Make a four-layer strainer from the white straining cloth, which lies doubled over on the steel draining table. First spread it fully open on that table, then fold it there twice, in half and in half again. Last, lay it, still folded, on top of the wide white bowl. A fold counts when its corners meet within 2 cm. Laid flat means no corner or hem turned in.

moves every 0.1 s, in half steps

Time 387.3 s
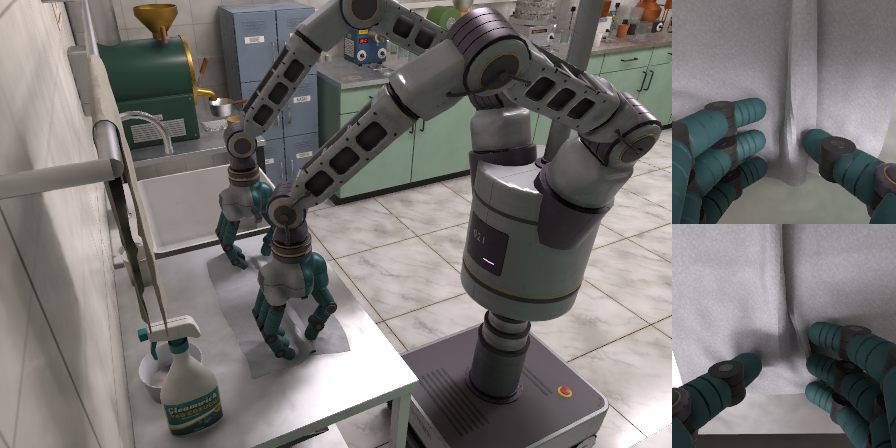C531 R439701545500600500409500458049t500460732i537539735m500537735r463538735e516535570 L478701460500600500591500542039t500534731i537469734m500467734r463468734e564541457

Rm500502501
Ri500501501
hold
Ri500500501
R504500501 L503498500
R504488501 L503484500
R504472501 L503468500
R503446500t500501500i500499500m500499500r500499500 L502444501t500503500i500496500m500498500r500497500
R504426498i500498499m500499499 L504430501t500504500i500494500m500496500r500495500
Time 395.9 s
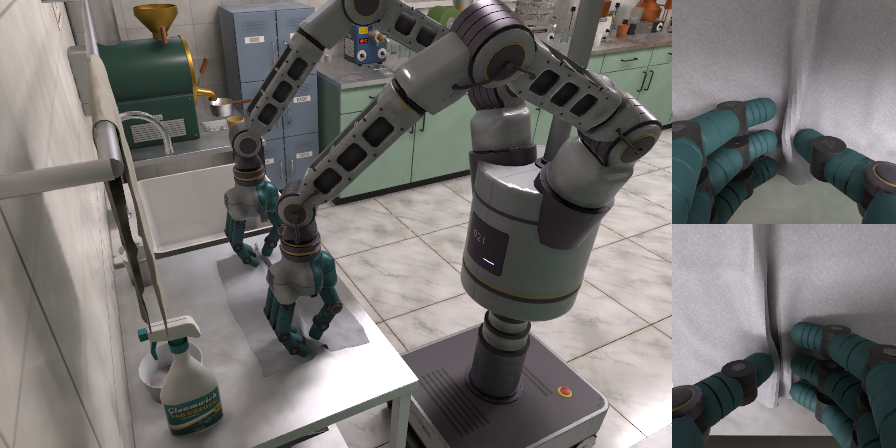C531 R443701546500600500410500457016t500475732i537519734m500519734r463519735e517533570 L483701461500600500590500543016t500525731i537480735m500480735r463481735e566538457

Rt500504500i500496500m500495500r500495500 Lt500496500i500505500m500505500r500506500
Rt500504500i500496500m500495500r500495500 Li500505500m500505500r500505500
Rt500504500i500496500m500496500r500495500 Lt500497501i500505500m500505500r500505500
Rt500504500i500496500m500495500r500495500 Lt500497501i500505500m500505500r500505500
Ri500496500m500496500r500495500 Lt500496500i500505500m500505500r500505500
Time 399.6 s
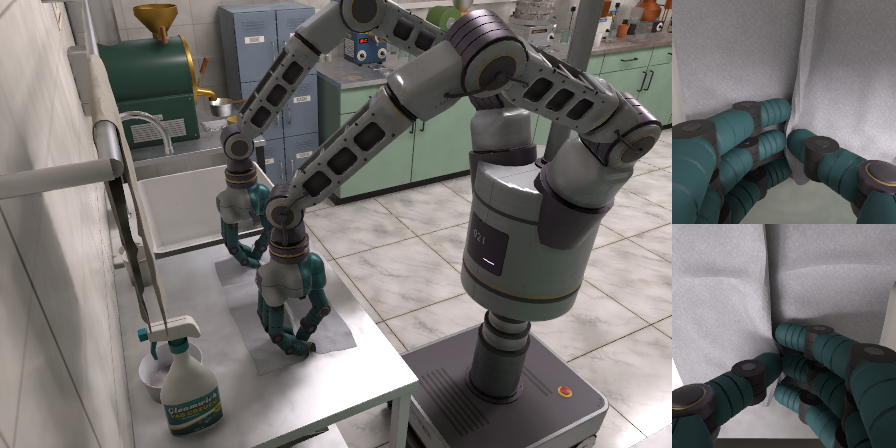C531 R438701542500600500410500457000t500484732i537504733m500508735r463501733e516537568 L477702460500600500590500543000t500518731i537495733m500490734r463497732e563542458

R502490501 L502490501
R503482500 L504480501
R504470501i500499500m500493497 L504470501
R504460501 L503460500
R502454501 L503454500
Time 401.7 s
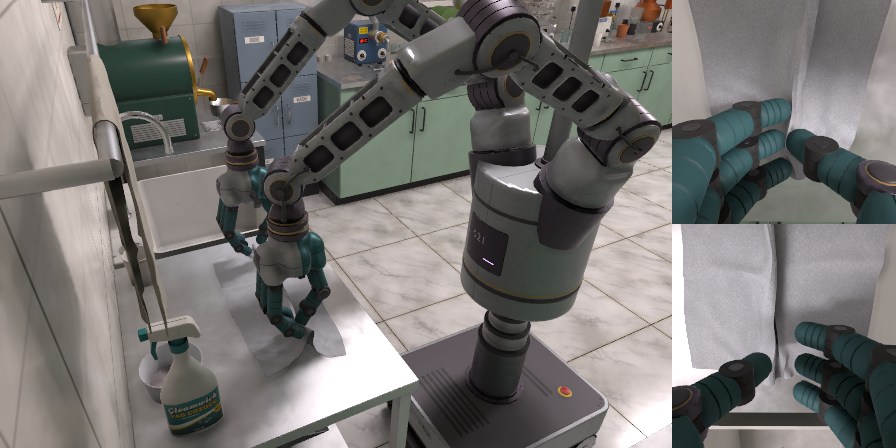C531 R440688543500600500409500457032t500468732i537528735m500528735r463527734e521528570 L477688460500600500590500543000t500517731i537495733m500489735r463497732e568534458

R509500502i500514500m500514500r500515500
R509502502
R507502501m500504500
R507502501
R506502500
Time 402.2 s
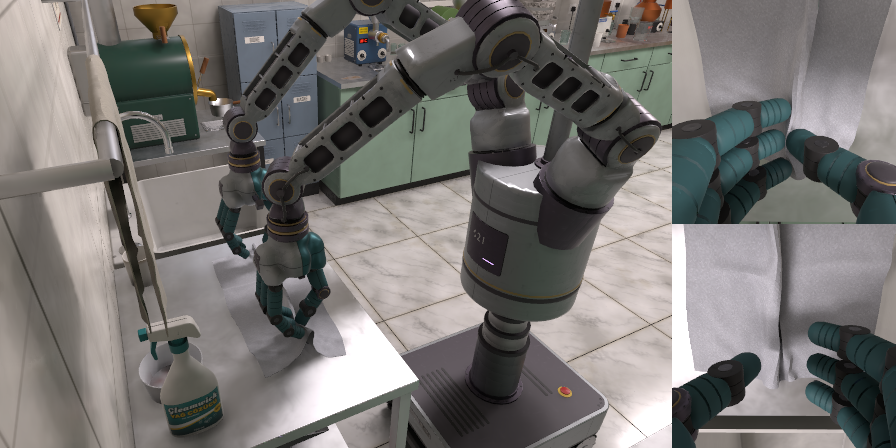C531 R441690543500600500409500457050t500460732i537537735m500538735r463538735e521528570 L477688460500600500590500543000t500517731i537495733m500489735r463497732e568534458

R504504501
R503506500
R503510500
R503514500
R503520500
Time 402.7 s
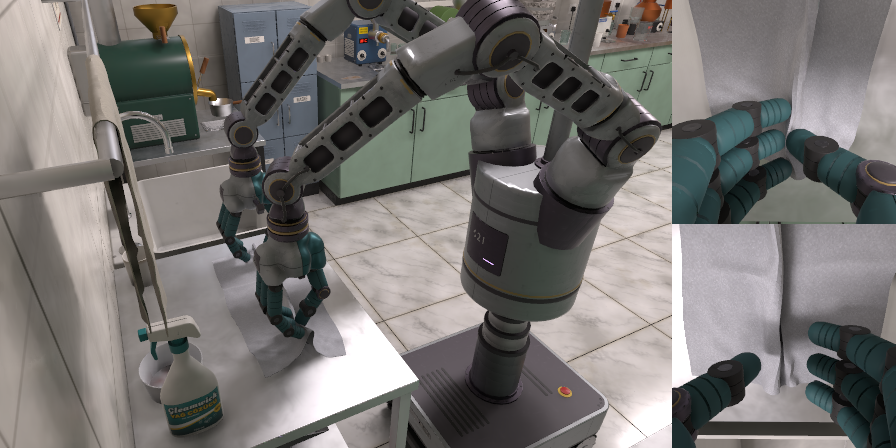C531 R441694543500600500410501457050t500460732i537538735m500538735r463538735e520530570 L477688460500600500590500543000t500517731i537495733m500489735r463497732e568534458

R503522500
R503520500
R503518500
R503516500
R503514500
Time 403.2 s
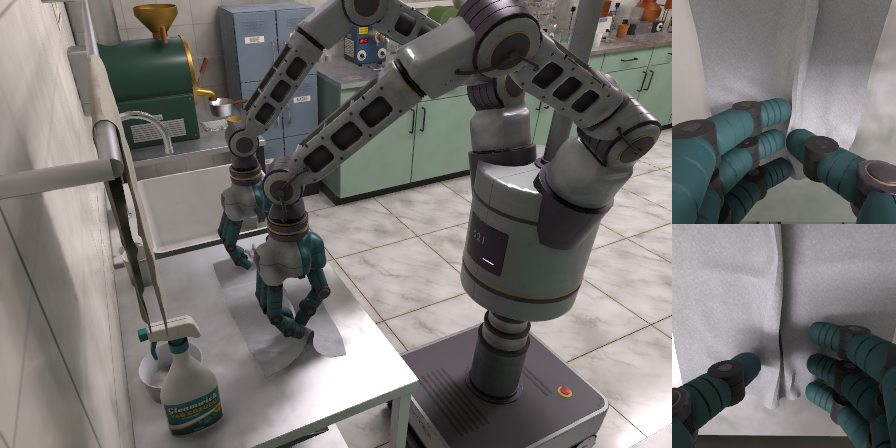C531 R441700543500600501410501457050t500460732i537538735m500538735r463538735e517533569 L477688460500600500590500543000t500517731i537495733m500489735r463497732e568534458

R502510501
R502508501
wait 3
Rm500501500
Rt500501499m500500501
Rt500506499i500496500m500495500r500495500
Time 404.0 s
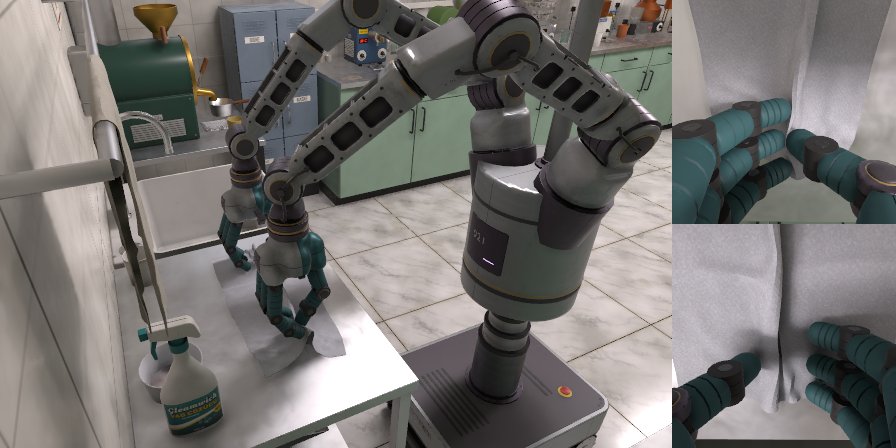C531 R441701543500600500410500457049t500460732i537537734m500537734r463537734e517535569 L477688460500600500590500543000t500517731i537495733m500489735r463497732e568534458

Rt500505500
R504502501i500496500m500495500
Rt500504500i500496500m500495500r500496500
Rt500504500i500496500m500496500r500496500
Rt500504500i500496500m500496500r500496500
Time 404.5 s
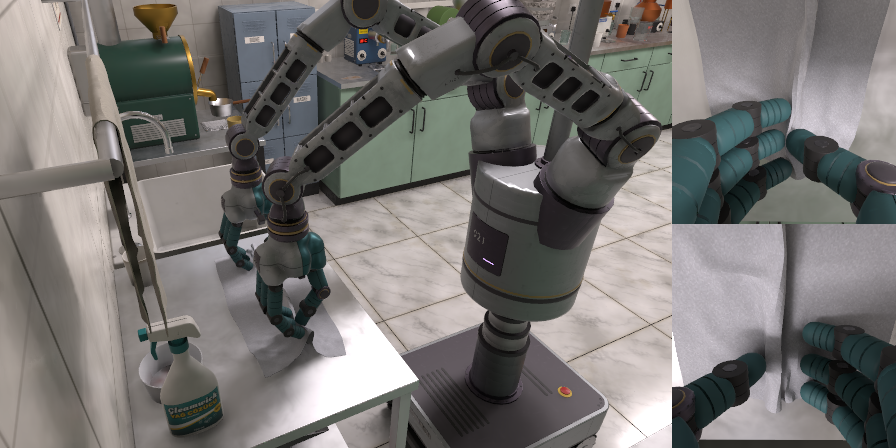C531 R441701543500600500410500457035t500466732i537531734m500530734r463531734e517535569 L477688460500600500590500543000t500517731i537495733m500489735r463497732e568534458

Rt500504500i500496500m500496500r500496500
Rt500504500i500496500m500496500r500496500
Rt500504500m500496500r500496500
Rt500504501i500496501m500496501r500496501
Rm500496501r500496501
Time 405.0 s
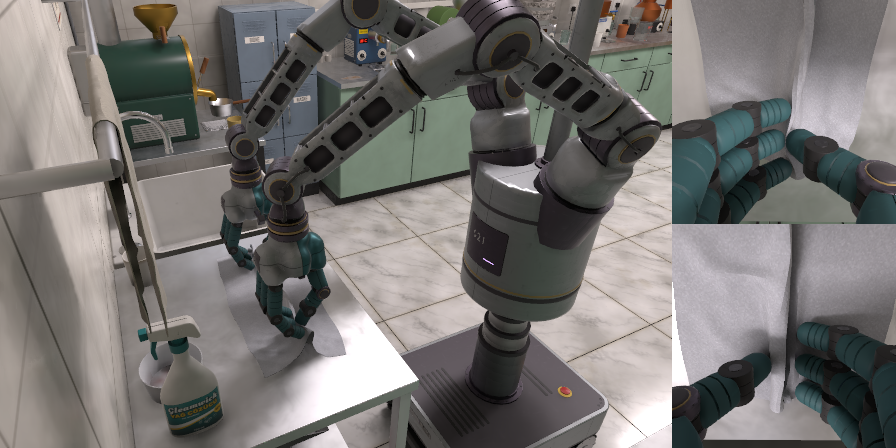C531 R441701543500600500410500457024t500472731i537526734m500524734r463525734e517535569 L477688460500600500590500543000t500517731i537495733m500489735r463497732e568534458

Rt500504500i500496500m500496500r500496500
Rt500505500i500495500m500494500r500494500
Rt500505500i500495500m500495500r500494500
Rt500504500i500496500m500495500r500495500
Rt500504500i500495500m500495500r500495500
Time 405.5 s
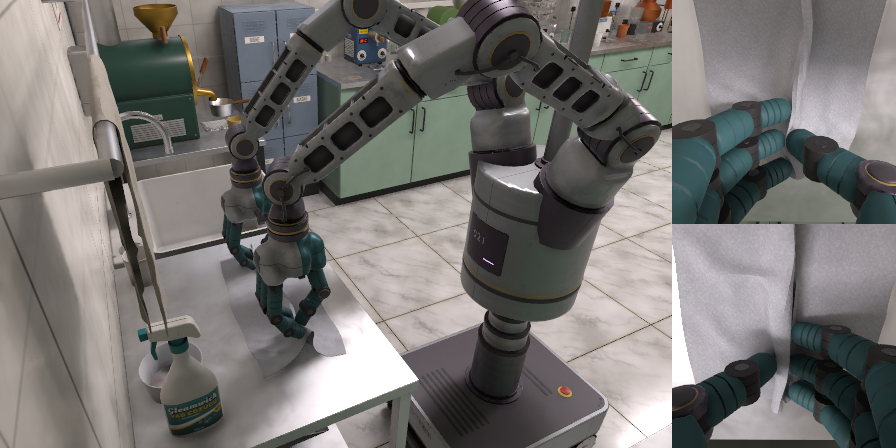C531 R441701543500600500410500457010t500478732i537519734m500517735r463517735e517535569 L477688460500600500590500543000t500517731i537495733m500489735r463497732e568534458

Rt500504500i500495500m500495500r500495500
Rt500504500m500495500r500495500
Rt500504500i500496500m500495500r500495500
Rt500504500i500496500m500495500r500495500
Ri500496500m500495500r500495500
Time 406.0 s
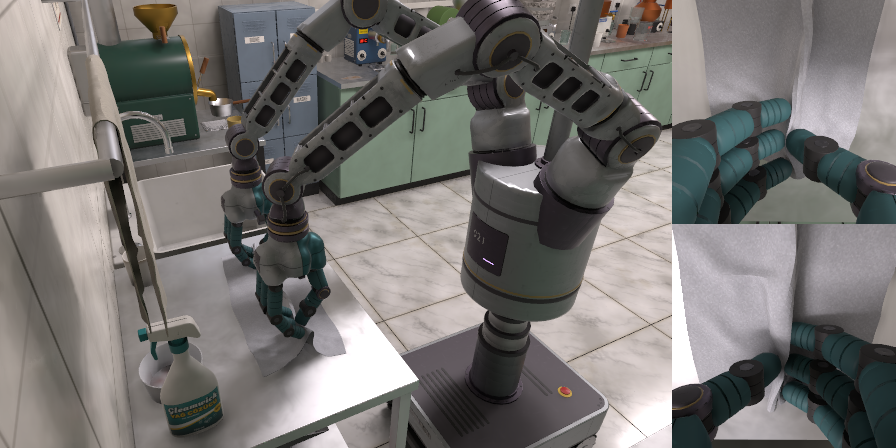C531 R441701543500600500410500457000t500482732i537513734m500511735r463510735e517535569 L477688460500600500590500543000t500517731i537495733m500489735r463497732e568534458

Rt500499500i500495500m500499500r500495500
Ri500495500
Ri500495500
Rt500501500i500501500m500498499
Rt500505499i500500499m500496499r500498499
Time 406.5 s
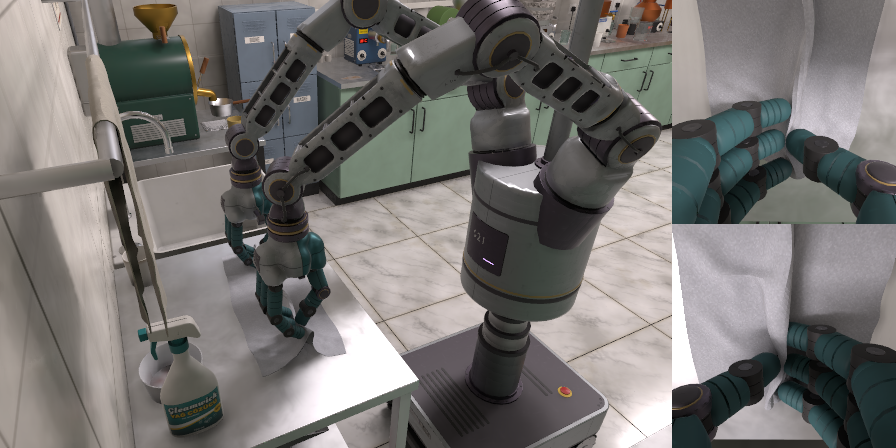C531 R441701543500600500410500457000t500482732i537508734m500510735r463505735e517535569 L477688460500600500590500543000t500517731i537495733m500489735r463497732e568534458

Rt500508497i500499498m500495498r500497498
Rt500509497i500497499m500494498r500496498
hold
hold
hold
hold
Rm500493498
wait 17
R504500501
R504496501
R504488501
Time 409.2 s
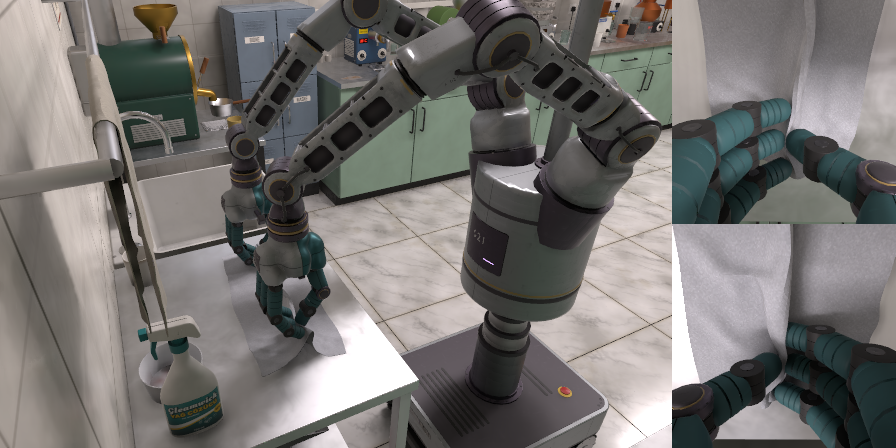C531 R441701543500600500410500457000t500483732i537505733m500511735r463501733e517534569 L477688460500600500590500543000t500517731i537495733m500489735r463497732e568534458

R504480501t500508497
R502472501t500508497m500492497
R503468500r500499500
R503464500
R501462498i500499500
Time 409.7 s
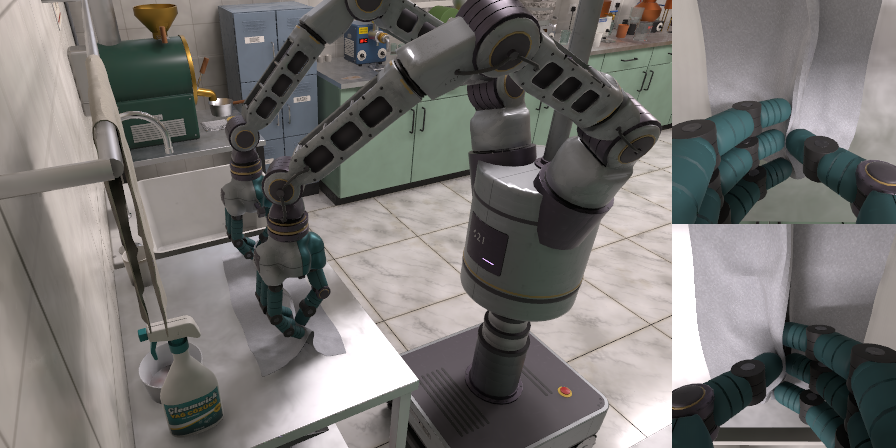C531 R441695543500600500409500457000t500484732i537505733m500512736r463501733e519530570 L477688460500600500590500543000t500517731i537495733m500489735r463497732e568534458

R501468498
R503484500
hold
hold
hold
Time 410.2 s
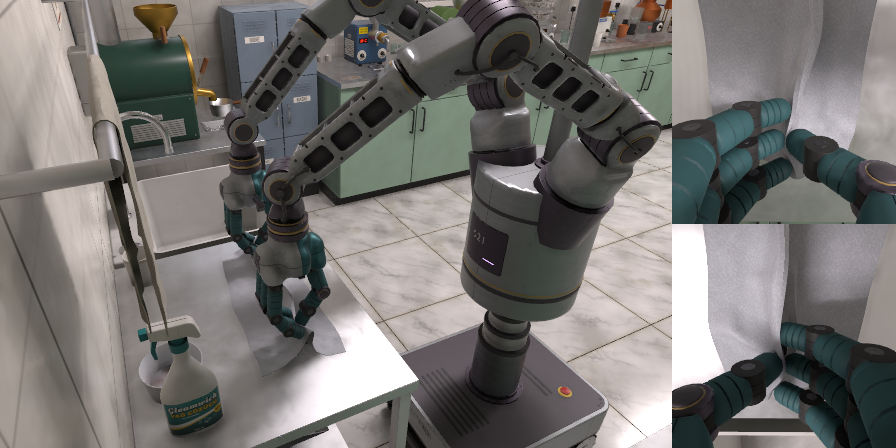C531 R441691543500600500409500457000t500484732i537505733m500512736r463501733e520528570 L477688460500600500590500543000t500517731i537495733m500489735r463497732e568534458

hold
hold
R501496498
hold
hold
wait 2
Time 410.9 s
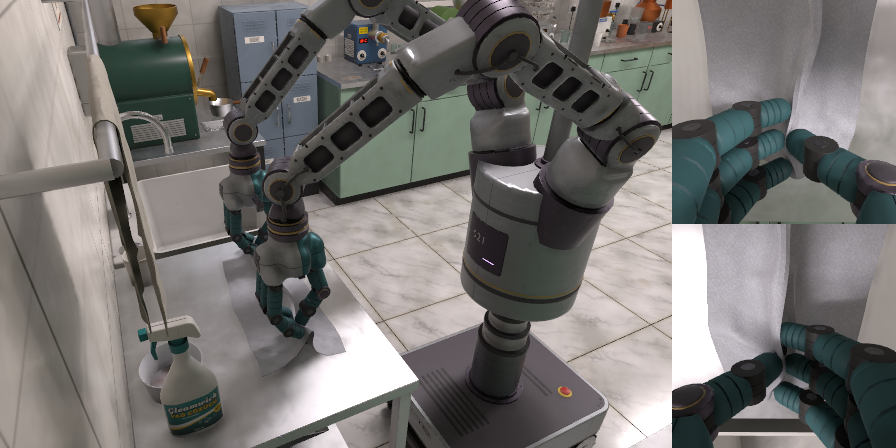C531 R441691543500600500410500457000t500484732i537505733m500512736r463501733e520529570 L477688460500600500590500543000t500517731i537495733m500489735r463497732e568534458

R505460504 L509464502
R508426507501500498500 L517430504501500498500e522472493
R515406507 L525412508
R522418508501500496500t500508497 L532422509501500496500
R522438511502500494500 L532440512502502494500
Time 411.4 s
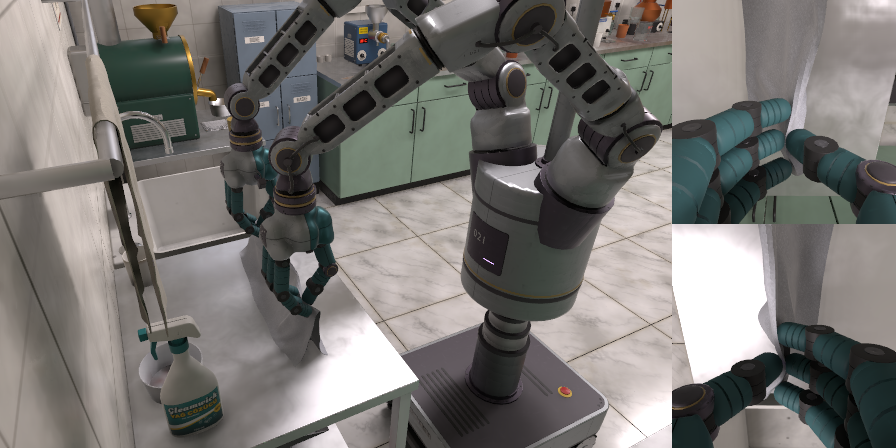C531 R444674545501600501410501457000t500484732i537505733m500512736r463501733e526519574 L482672462501600500590499543000t500517731i537495733m500489735r463497732e575524458

R522454514504500493500e513488498 L532454515504502493500
R532472515504500493500 L541470520504500493500
R545482518504500493500 L551478523504500493500
R560486528504500493500 L566482531504500493500
R573482534504500493500 L576484534504500490500
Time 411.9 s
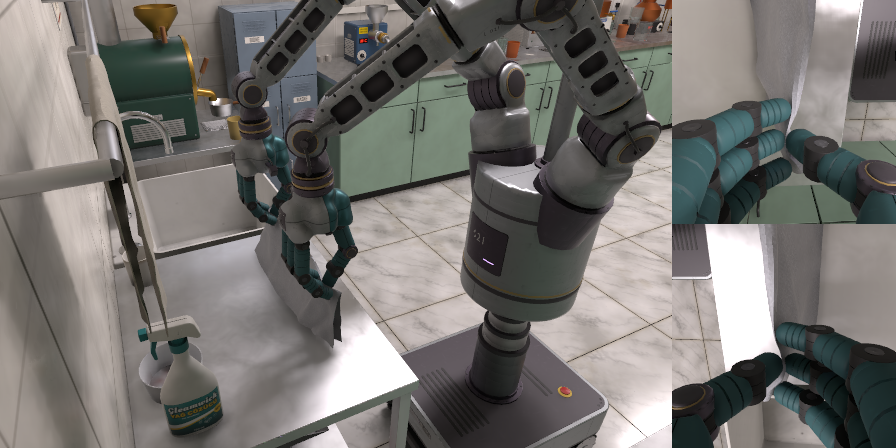C531 R455668551506600503410507457000t500484732i537505733m500512736r463501733e532512576 L495666468506600503590494542000t500517731i537495733m500489735r463497732e582516458

R585484539505500491500m500491497 L585486539504500490500
R591486542505500491500 L591488542505500491500
R594488544504500490500 L592490543505500491500
R595488543504500490500 L592490543505500488500
R588490542506500490500 L587490541505500488500e522486496
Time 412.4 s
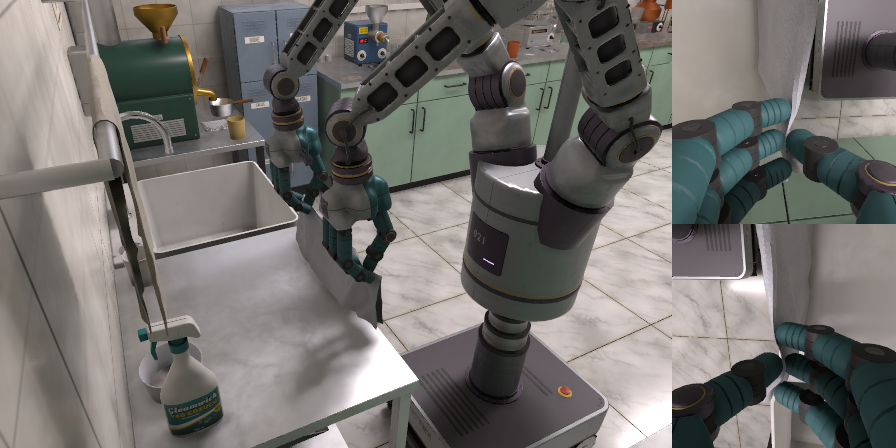C531 R479666562512599505410513458000t500484732i537505733m500512736r463501733e542501584 L518663479512599506590487542000t500517731i537495733m500489735r463497732e593506460

R581494538506500490500 L579494537505500491500
R570496532504500490500 L567498529505500491500
R559500527504500493500 L556502527
R548516524504500493500 L547518522504500493500
R544536520 L541536520
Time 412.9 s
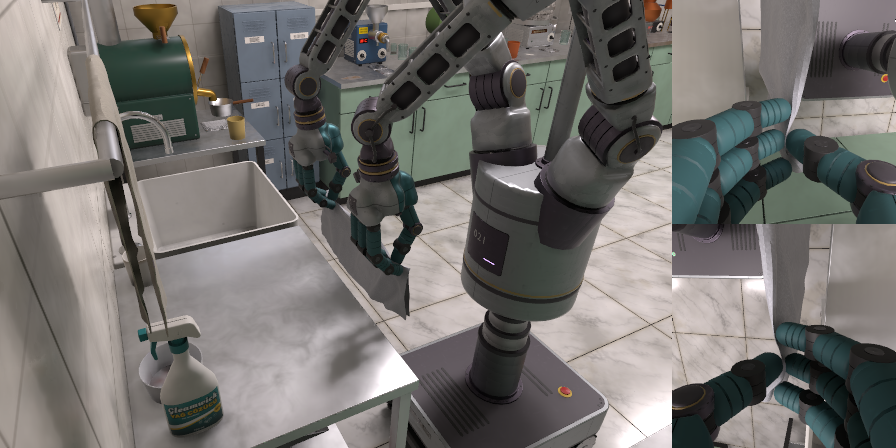C531 R495668569516598508411518458000t500484732i537504733m500512736r463501733e548496588 L534666486516598508589482542000t500517731i537495733m500489735r463497732e599502460

R534550516502500494500 L535550515502500494500
R525552511 L526552512
R509538502 L509540502
R491522495 L488522492
R463510481 L463510479
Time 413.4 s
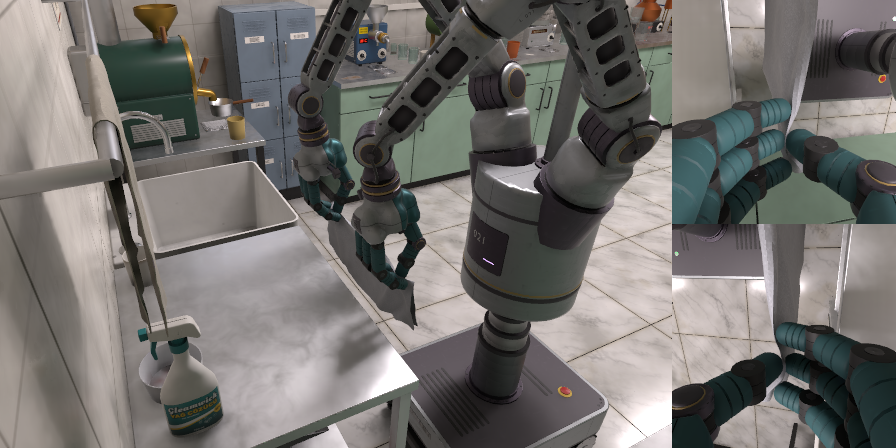C531 R497679570519598509412521458000t500484732i537504733m500512736r463500733e542501585 L536676487519598508589479542000t500517731i537495733m500489735r463497732e592506460

R440508469 L440508469
R423508460500500500500e458544460 L424510463
R419510462 L416512459500500500500
R416514459 L412514455
R415516458500500500500 L407518454500500500500
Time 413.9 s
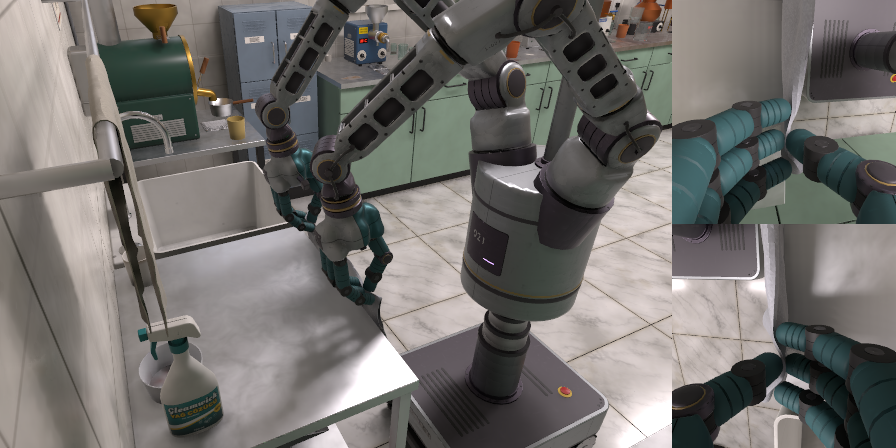C531 R476683560520597509412523458000t500484732i537504733m500512736r463500733e531513577 L514680477520597509588477542000t500517731i537495733m500489735r463497732e581518457

R412516455 L406520453e442578484
R412518458500500500500 L406524453500500500500e442584487
R421520460501500498500 L416526456501500498500
R431522467504500495500 L428528464502500494500
R441524473506500490500 L441530470505500491500
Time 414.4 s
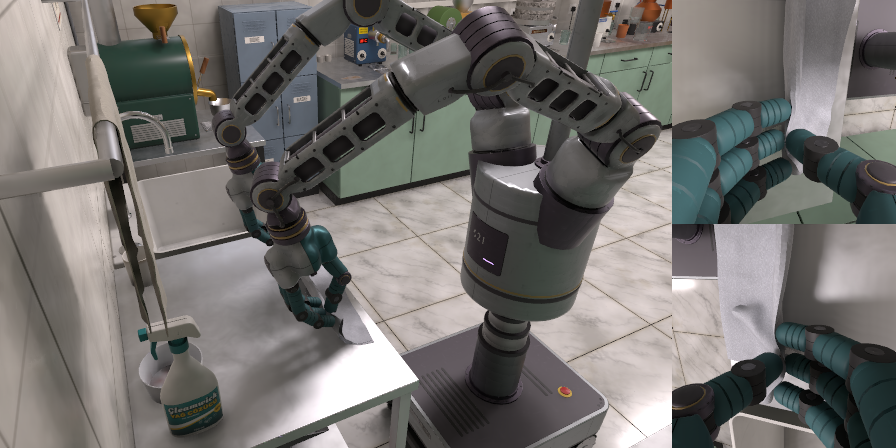C531 R455688550527596512414529459000t500484732i537504733m500512736r463500733e518533568 L492687466527595513586470541000t500517731i537495733m500489735r463497732e566540455

R450524478507500485500 L449530477506500487500
R463526481508500488500 L460530482505500488500
R472526486505500491500 L471530488504500490500
R482522490504500495500 L482524490502500494500
R487518494503500497500 L488522492501500496500
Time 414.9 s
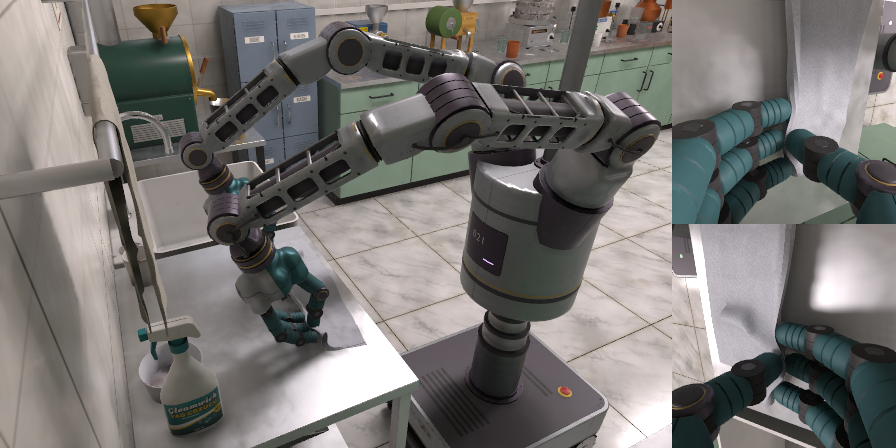C531 R446695546537591517418541461000t500484732i537504733m500512736r463500733e508559561 L483695462537591518582459539000t500517731i537495733m500489735r463497732e553567458

R491516495501500498500 L492518493
R494516498501500498500 L494518498
R498510499 L498510499500500500500
hold
L503496500499500502500
